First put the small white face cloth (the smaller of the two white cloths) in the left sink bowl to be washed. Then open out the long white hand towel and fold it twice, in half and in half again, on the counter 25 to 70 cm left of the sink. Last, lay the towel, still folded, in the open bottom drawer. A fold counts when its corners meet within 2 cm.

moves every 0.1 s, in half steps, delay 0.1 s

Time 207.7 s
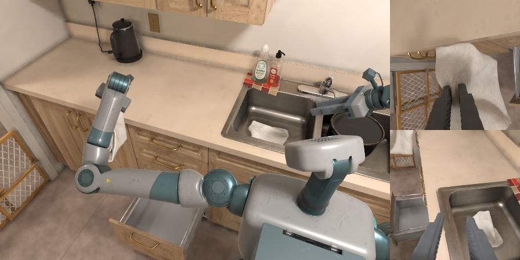C546 R603658427444564552568500573036e713622346 L405703471460585535583550474013e411690378

L555634454487500480500e491502430
L560634455489500481500e495512444
L563632457491500483500e498522450
L567630458492500484500e500524460
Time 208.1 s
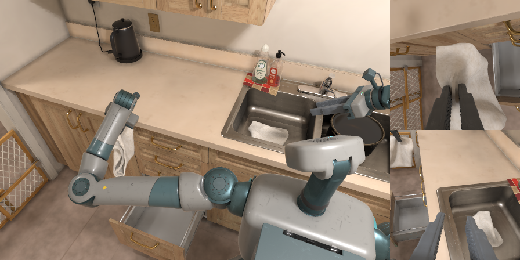C546 R603658427444564552568500573036e713622346 L413724465468590530587541472013e410691368

L573628457492500484500e501520466
L579626460492500484500e503520477
L580624461492500484500e502518481
L584622463493500482500e503516487
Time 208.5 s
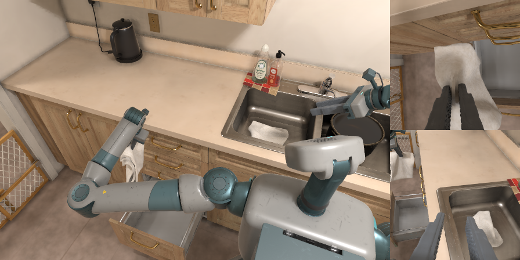C546 R603658427444564552568500573036e713622346 L425745459474593526590533470013e410694363

L585622462495498484500e504514495
L585622462495498484500e503512500
L586622460494498485500e502514507
L585620462494500485500e501514511
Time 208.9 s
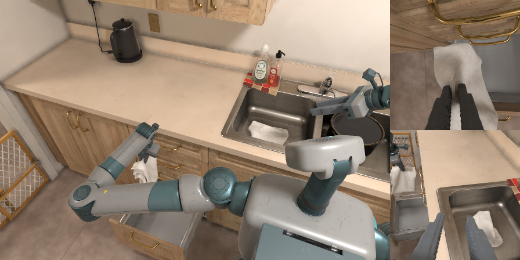C546 R603658427444564552568500573036e713622346 L437765453481596523592525471013e411696363

L585620462492500484500e503514522
L585620462494500485500e500496536
L586620463495498484500e500466563
L585620462495498484500e502442592
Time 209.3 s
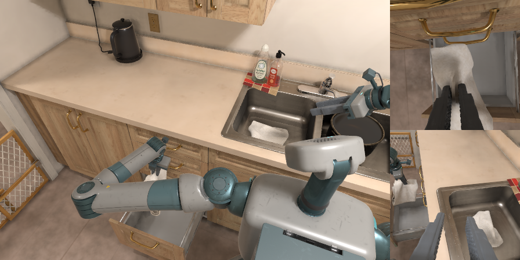C546 R603658427444564552568500573036e713622346 L451784448488597520594518470013e411696368

L585620462493498482500e511432624
L583620460492498484500e523438648
L586620460492500484500e540452669
L583616460494500485500e554474670
